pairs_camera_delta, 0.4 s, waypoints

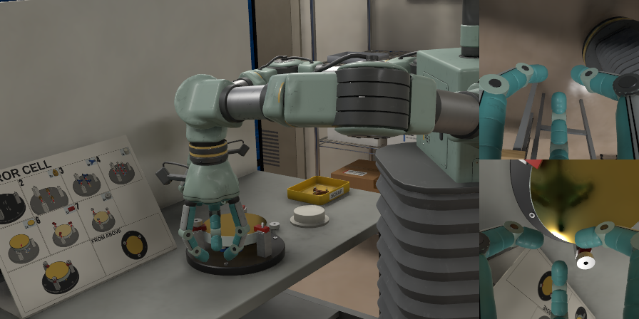R -67 101 1594, 5 96 27, -17 28 -95, 36, tips 0 -26 132, 23 13 133, -22 13 133. L -37 144 1109, 6 96 28, -2 -27 96, 29, tips 0 23 146, 20 -11 147, -19 -11 147. Base. Camera 647, -6 -96 -27

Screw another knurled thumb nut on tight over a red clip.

R: position x=+69 y=-33 z=+113 rotation rx=-3.5 ry=-50.5 rz=-14.8 grip=+1 thumb thumb_x=+0 thumb_y=+0 thumb_z=+0 index index_x=+0 index_y=+0 index_z=+0 middle middle_x=+1 middle_y=+1 middle_z=+0 | L: position x=+0 y=-1 z=+2 rotation rx=-0.1 ry=+0.0 rz=+0.0 grip=+1 thumb thumb_x=+0 thumb_y=+0 thumb_z=+0 index index_x=+0 index_y=+0 index_z=+0 middle middle_x=+0 middle_y=+0 middle_z=+0 | base forward=+0 left=+0 turn_left=+0.0
